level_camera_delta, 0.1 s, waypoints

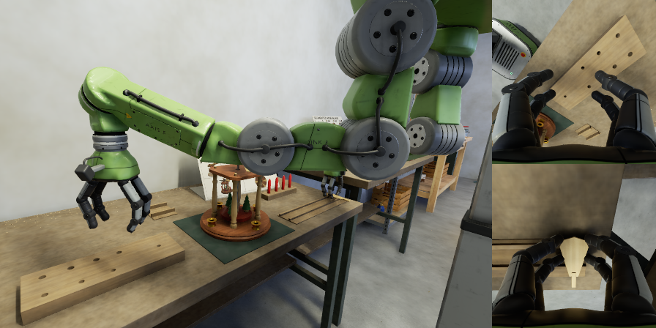R 423 381 1112, 0 100 -1, 74 1 67, 31, tips 19 -23 146, 18 24 146, -18 24 147, -18 -25 146. L -256 239 472, 0 100 0, -100 0 9, 63, tips 19 39 146, 18 -39 147, -18 -39 147, -18 38 146. Base. Camera 1160, 1 22 97, 100 -5 0

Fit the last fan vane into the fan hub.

R500500500501501501484t500505498i500491497m500489497r500510497 L500501500500500500499t500500500i500500500m500500500r500500500 B500500500
